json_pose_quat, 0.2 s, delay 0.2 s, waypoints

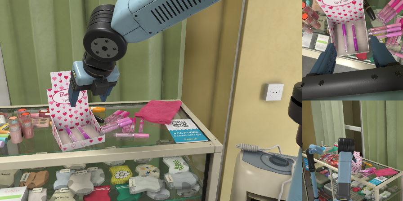R 202 723 1118, 26 59 -77, 91 -40 0, 70. Camera -214 253 1324, 79 52 -33, 56 -83 3
{"arm": {"position": [0.202, 0.723, 1.118], "rotation": [0.187, -0.787, -0.513, -0.286], "gripper": 0.070}}

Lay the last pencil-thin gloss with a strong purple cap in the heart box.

{"arm": {"position": [0.199, 0.712, 1.130], "rotation": [0.184, -0.790, -0.510, -0.286], "gripper": 0.094}}
